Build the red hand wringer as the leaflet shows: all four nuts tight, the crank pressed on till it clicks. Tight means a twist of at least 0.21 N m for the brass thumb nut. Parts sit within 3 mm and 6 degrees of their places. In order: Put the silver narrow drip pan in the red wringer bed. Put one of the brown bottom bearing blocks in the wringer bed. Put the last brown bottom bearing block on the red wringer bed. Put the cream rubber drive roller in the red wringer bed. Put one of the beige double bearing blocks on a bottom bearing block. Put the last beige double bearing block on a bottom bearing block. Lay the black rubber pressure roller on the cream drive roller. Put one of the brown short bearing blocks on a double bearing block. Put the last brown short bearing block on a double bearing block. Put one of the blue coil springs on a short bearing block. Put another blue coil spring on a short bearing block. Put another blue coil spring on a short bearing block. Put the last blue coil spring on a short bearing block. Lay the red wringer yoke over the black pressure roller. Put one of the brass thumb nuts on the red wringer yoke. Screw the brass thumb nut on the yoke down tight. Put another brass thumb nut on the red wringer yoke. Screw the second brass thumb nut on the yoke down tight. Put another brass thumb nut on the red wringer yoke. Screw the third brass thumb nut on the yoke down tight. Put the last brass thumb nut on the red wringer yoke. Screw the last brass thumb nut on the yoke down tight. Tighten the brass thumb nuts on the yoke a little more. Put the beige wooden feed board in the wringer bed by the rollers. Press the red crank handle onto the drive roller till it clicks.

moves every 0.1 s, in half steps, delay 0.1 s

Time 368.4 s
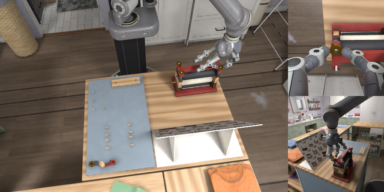C557 R587714431501600500400501502027t500473677i530625657m500522678r470625657e519607491

Rt500506498
Rm500497500
Rt500501498m500501499
Rt500496499m500505499
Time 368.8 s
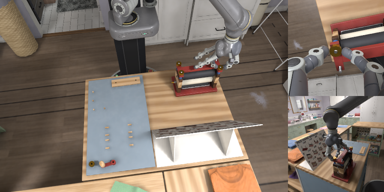C557 R587714431501600500401501512024t500474677i530625657m500522679r470625657e520607492

Rt500495499m500506499
Rm500505500
R500500500500494500500t500498500
R500500500500460500500
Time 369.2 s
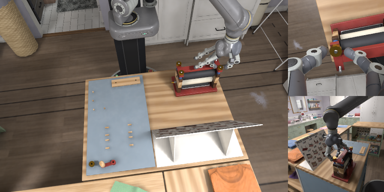C557 R587714431501600500401501511034t500470676i530625657m500528678r470625657e520607492

R499500498500420500500
R499498498500402500500m500500501
R499498498500398500500t500501500
R501500502500396500500m500499500
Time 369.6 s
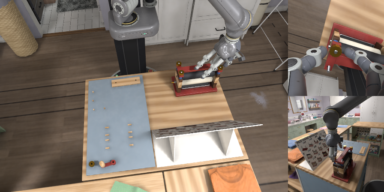C557 R587714431501600500412500452035t500470676i530625657m500528678r470625657e518606489

R501500502500398500500
R500500500500398500500
R499500498500398500500
R499500498500398500500
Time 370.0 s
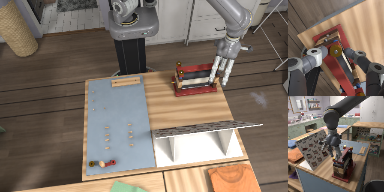C557 R587714430500600500474500403034t500470676i530625657m500527678r470625657e514606484

R500500500500398500500
R500500500500398500500
R500500500500400500500
R498500501500400500500
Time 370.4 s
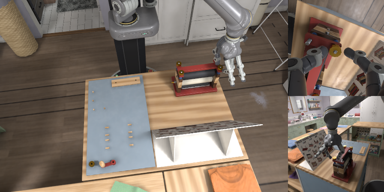C557 R588714430500600500551500414034t500470676i530625657m500527678r470625657e511606480

R498500501500398500500
R501498502500398500500
R501498502501398502500
R500500500501398502500
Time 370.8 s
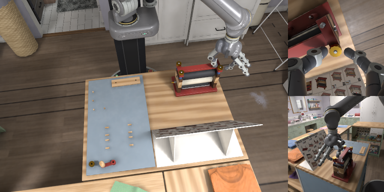C557 R588714430500600500597500476034t500471676i530625657m500527678r470625657e508607475

R499502498500398500500
R497502499500400500500
R498500501500400500500
R501498502500398500500
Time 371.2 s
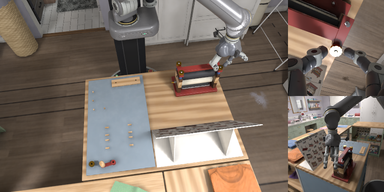C557 R588714430500600500585500553034t500471676i530625657m500527678r470625657e505608471

R501500502498398501500
R498500501498398501500
R498500501500398500500
R498498501500400500500
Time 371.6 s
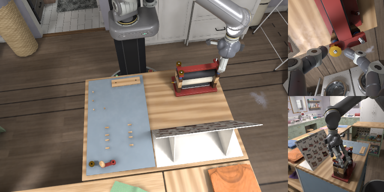C557 R588714431500600499521501598034t500471676i530625657m500527678r470625657e502610467

R500500500500430500500
R500500500500472500500
hold
hold
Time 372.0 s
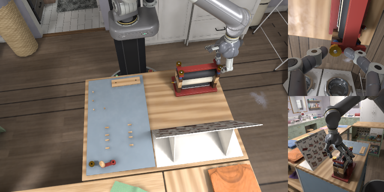C557 R588714431500600499479501598034t500471676i530625657m500527678r470625657e500611464

Rt500505500m500495500
hold
Rm500495500
Rt500501500r500500501
Rt500507498i500497502m500489496r500497503
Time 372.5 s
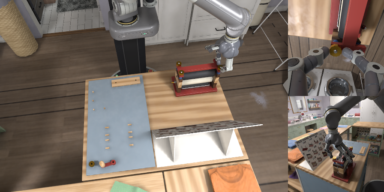C557 R588714431500600499480501598025t500474676i530625657m500523678r470625657e500611464

Rt500515495i500494505m500478491r500493506
R501500502500514500500t500518493i500493506m500474488r500493506e498502496
R500500500500554500500t500516494i500492506m500477490r500492506
R500500500502588499500t500516494i500492506m500478491r500492506
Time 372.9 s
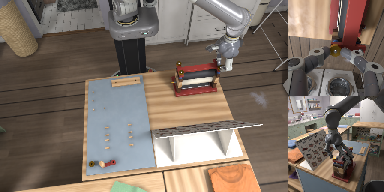C557 R588714431500600499484501599020t500476675i530620661m500520677r470619661e500611464

R500500500500600500500i500492506r500492506
R500500500500602500500t500515495i500492505m500479492r500492505
R500500500502602499500t500514495i500492505m500480492r500492505
R500500500502602499500i500492505r500492505
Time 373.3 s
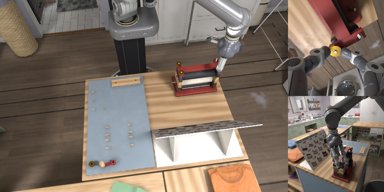C557 R588714431500600499554501584020t500476675i530610668m500520677r470610668e503609467

R500500500500604500500i500492505m500481493r500492505
R500500500500602500500t500513496i500493504r500492504
R500500500500602500500i500496502r500495502
R500500500500602500500m500482493r500497501
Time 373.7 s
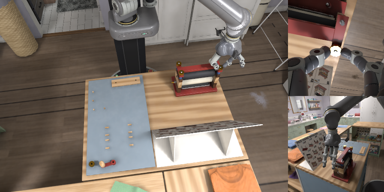C557 R588714430500600500598500519020t500476675i530600674m500520677r470600674e506608472

R500500500500602500500t500512496i500498500r500497501
R500500500499602498500t500511496m500484494
R500500500499602498500i500497501
R500500500500602500500i500497501m500485494
